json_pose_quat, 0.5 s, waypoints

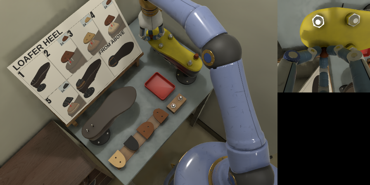R 619 -227 156, 0 -1 -100, -77 63 0, 12, tips 0 -14 147, 13 7 146, -12 7 147. Base. Camera 206 227 1008, 30 -26 -92, -74 -68 -5
{"arm": {"position": [0.619, -0.227, 0.156], "rotation": [0.005, 0.427, -0.904, 0.005], "gripper": 0.012, "thumb": [0.000, -0.014, 0.147], "index": [0.013, 0.007, 0.146], "middle": [-0.012, 0.007, 0.147]}, "base": [0.000, 0.000, 0.000]}

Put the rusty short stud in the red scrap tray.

{"arm": {"position": [0.619, -0.226, 0.161], "rotation": [0.004, 0.427, -0.904, 0.005], "gripper": 0.000, "thumb": [0.000, -0.006, 0.143], "index": [0.004, 0.002, 0.141], "middle": [-0.003, 0.001, 0.142]}}
